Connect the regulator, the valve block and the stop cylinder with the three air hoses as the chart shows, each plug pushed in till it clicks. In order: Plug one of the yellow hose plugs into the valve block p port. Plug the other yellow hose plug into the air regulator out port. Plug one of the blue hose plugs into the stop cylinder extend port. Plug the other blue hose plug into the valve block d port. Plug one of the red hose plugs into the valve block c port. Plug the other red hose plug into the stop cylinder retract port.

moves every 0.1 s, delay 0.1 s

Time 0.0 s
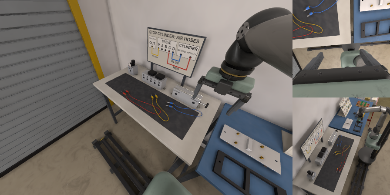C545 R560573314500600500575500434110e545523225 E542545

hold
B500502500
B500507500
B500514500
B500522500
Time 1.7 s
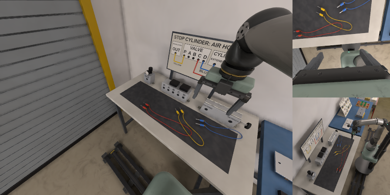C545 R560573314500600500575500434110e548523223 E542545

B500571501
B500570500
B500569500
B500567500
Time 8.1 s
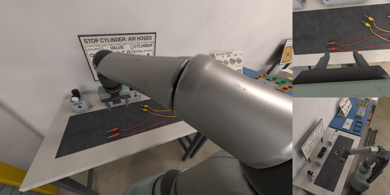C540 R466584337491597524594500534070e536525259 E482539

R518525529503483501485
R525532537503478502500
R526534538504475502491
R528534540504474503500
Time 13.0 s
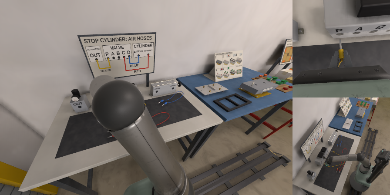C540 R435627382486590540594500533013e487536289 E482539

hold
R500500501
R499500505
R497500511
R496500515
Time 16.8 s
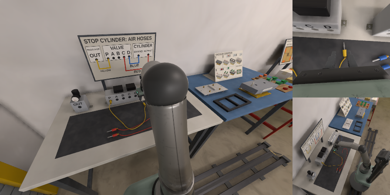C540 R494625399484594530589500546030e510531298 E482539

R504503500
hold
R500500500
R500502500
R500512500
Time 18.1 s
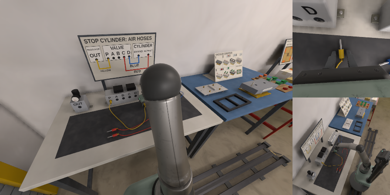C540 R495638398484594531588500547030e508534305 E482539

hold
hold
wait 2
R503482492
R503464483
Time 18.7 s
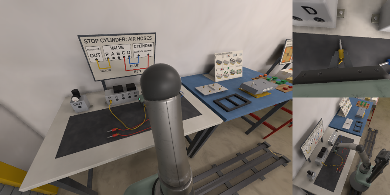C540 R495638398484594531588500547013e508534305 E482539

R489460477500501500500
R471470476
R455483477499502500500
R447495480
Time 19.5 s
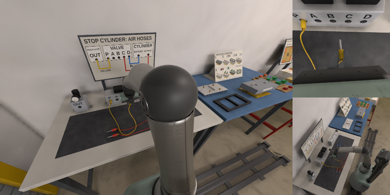C540 R466622381486594531590500543013e508528288 E482539

R443501482500502501500
R443500481500502501500
R443500481500502500500
R442500482500502500500
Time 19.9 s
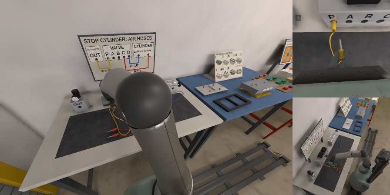C540 R441622372486594531592500540013e498531286 E482539

R442501482500502500500
R443501481500502501500
R443500481500502501500e465517494
R444500483500502500500e464520495
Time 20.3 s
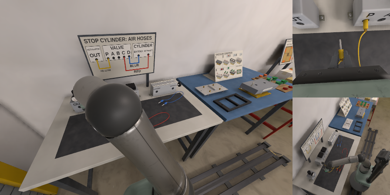C540 R416622364488594532593500536013e484537286 E482539

R448501485
R456502490500501501500
R464506500500501501500
R472509511500501500500
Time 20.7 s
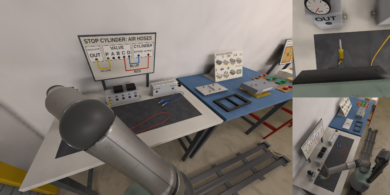C540 R393622357488594532594500534013e469546285 E482539

R481511520500501500500
R488510521
R494507513
R498502504
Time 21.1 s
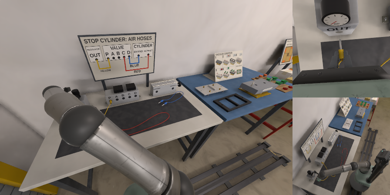C540 R384627364489594532594500533013e461555291 E482539

hold
hold
R500500504
R498499509
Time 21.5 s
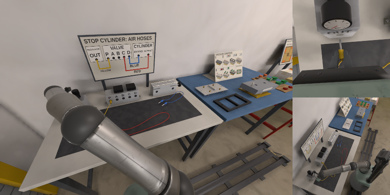C540 R383627365489594532594500533013e460556292 E482539

R496500514500501500500
R495500516
R494501517501500500500
R495500518502500501500
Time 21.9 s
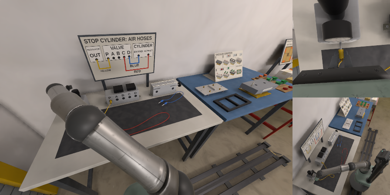C540 R382627371489594532595500532013e458560296 E482539

R494501518
R495501518
R496501513
hold
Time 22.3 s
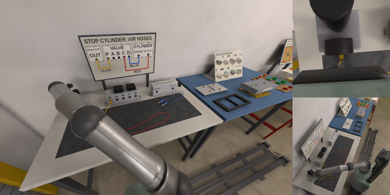C539 R380627376489594532595500532013e456564300 E482539

R499500504501500500500
R501500500500500500500
R501500499
hold
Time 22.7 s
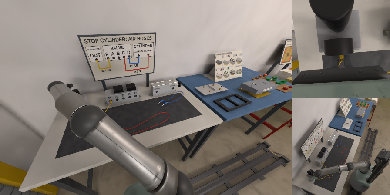C540 R380627375489594532595500532013e457564300 E482539

hold
R501500499500500500514
hold
hold
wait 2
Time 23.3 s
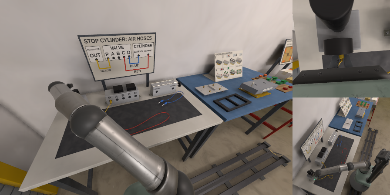C540 R380627375489594532595500533013e457564300 E482539

hold
hold
hold
R503489495500499500504
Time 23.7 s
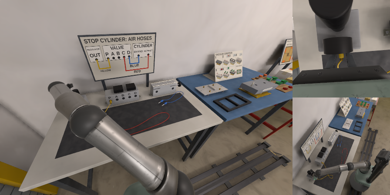C540 R380627375489594532595500532027e457563300 E482539

R507471487500497500500
R521466488500492500500
R541478499500487499500
R555490510500483499500
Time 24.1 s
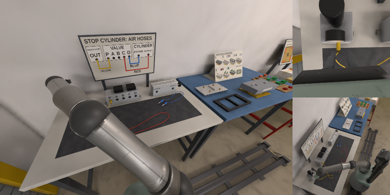C540 R387617371486594531591500541031e463556296 E482539

R559497514499479500500
R559501515499478500500
R560501516500478500500e542479505
R559501515500478500500
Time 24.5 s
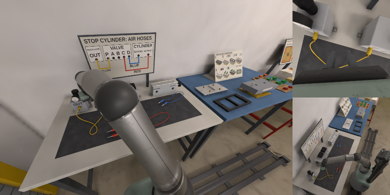C540 R413616378477594525575500567031e483541297 E482539

R560502516500477500500
R560502516500477499500
R560502515500478499500
R560502515500478500500
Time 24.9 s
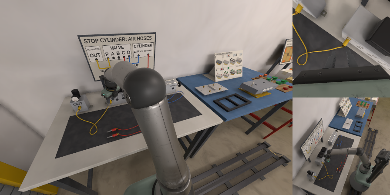C540 R439616385470594517548500588031e499534300 E482539

R561502516499477500500
R560502516500477500500
R560502516500477500500
R561501515500478499500
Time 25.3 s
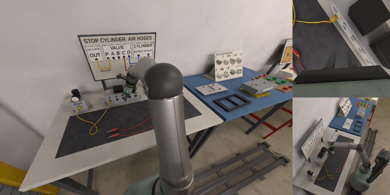C540 R466617392466594506515500599031e510534306 E482539

R561502515500478499500e514507520
R560503515500477500500e514510522
R561503516500477500500e516512525
R562502515500478500500
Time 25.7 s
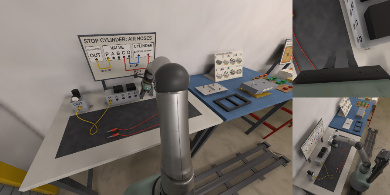C540 R492618399466594494481500598031e517537314 E482539

R561502515500478500500
R560505515500478500500
R558511514500479499500
R549516511500481499500
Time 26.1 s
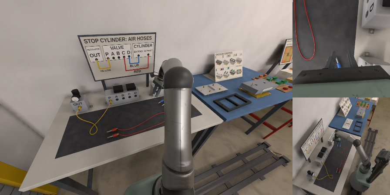C540 R519620406470594483450500587031e526544326 E482539

R535519508500485500500
R520515505500491500500
R508507502
R502502500
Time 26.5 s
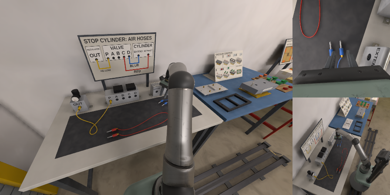C540 R533626409474594477434500575031e533551335 E482539

hold
R500500500500500500500
R499506500
R498519500500499500500
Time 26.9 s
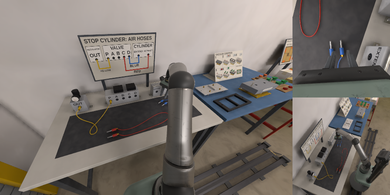C540 R533627409474594478434500575031e533551335 E482539

R498526499
R499525499
R500516499
R500507500
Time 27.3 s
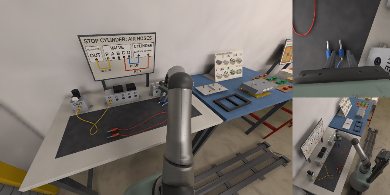C540 R532637408474594477434500575031e533553337 E482539

hold
hold
R500500500500499500468
hold
hold
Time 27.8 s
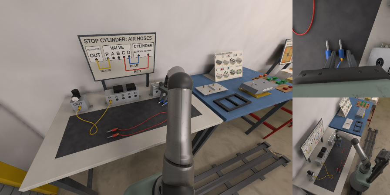C540 R532638408474594477433500575030e533554337 E482539

hold
hold
hold
R503482488500506500500
R505466479500512500500e497473471
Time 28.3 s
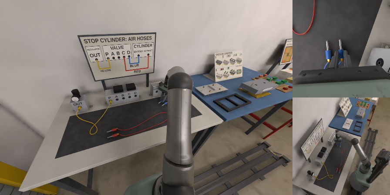C540 R532637408474594477434500575013e533554337 E482539

R504468482501520500500e495475472
R499484492499526500500
R498492497499529500500
R497494500500530500500
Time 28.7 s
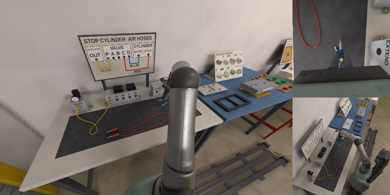C540 R533626402468594487462500593013e532544326 E482539

R497496501500531500500
R498496501500531500500
R498497501500530500500
R497497502500530500500
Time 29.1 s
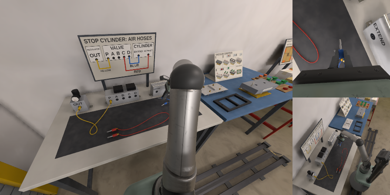C540 R532624402466594503508500600013e530539319 E482539

R497498503500531500500
R497498503500531500500
R498498503500531500500
R498499504500531500500
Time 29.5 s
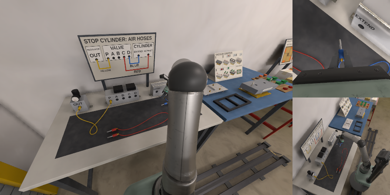C540 R531623403471594518553500585013e527535312 E482539

R498500504500530500500
R498500506500529500500
R496502510500525500500
R494505515500520499500
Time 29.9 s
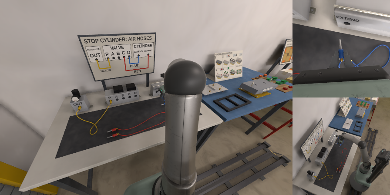C540 R530623405481594529585500553013e523533307 E482539

R492508520500516499500
R492510522500513500500
R496507515500507500500
R499502505501502500500
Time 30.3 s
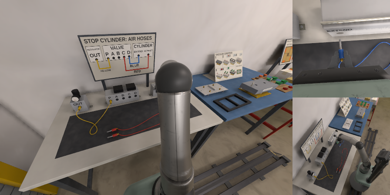C540 R527627414489594532594500533013e518536312 E482539

R500499500
hold
R500500501
R499500504499500500500
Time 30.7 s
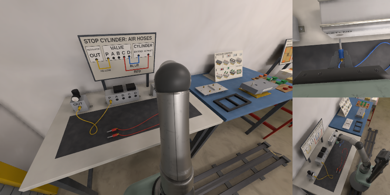C540 R527627414489594533594500533013e518536313 E482539

R497500508
R496500512e493507510
R495501515
R493501517501500500500
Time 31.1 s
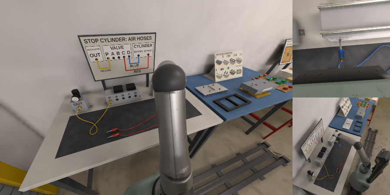C540 R525627418489594532595500533013e516538316 E482539

R494500517502500501500
R494500518
R494500517
R495500513
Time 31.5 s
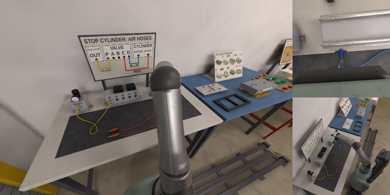C539 R523627424489594532595500533014e515541321 E482539

hold
R499500503502500500500
R500499499501500500500
R501499498
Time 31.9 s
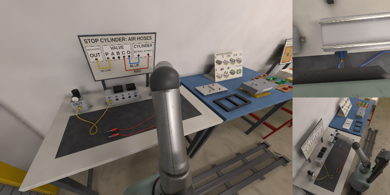C540 R523627424489594532595500533013e514542322 E482539

hold
R500499498500500500500
hold
R501499498500500500514
hold
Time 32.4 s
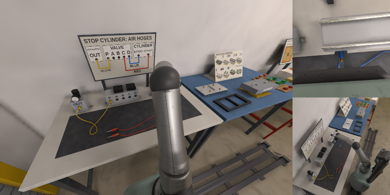C540 R523627424489594532595500532013e514541321 E482539

hold
hold
R500497498500500500503
R503483491500498500500
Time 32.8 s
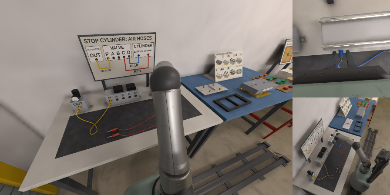C540 R523627424489594532595500532030e515541321 E482539

R506470484500494500500
R510473481500487500500
R511486483501480500500
R510496486501475501500
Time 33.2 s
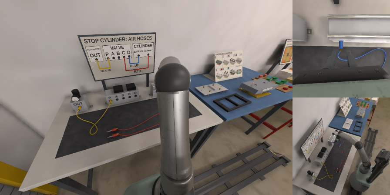C540 R527617417485594531589500546030e518537315 E482539

R509501487501472501500
R509504489501471501500
R508505489501472502500
R508506490501472502500
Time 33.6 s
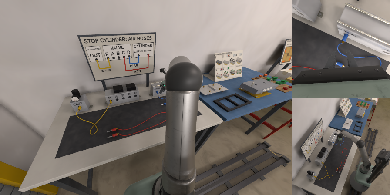C540 R531617412472593523563500578030e525536314 E482539

R508507489501471501500
R508507489500471501500
R507508489500472502500
R507509489500472502500
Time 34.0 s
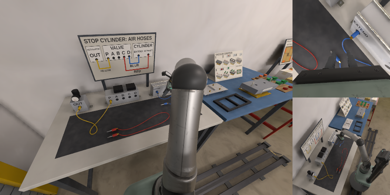C540 R534620407462592509524500597030e531538318 E482539

R507510488500472502500e507509514
R507509489500473502500
R507509490500474501500
R506507492500479501500
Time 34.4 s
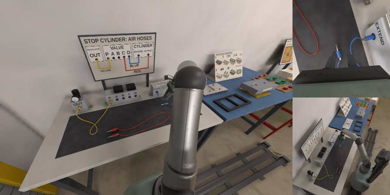C540 R537624402459591493482500598030e535542324 E482539

R503506495499485501500
R502503497499492500500
hold
hold
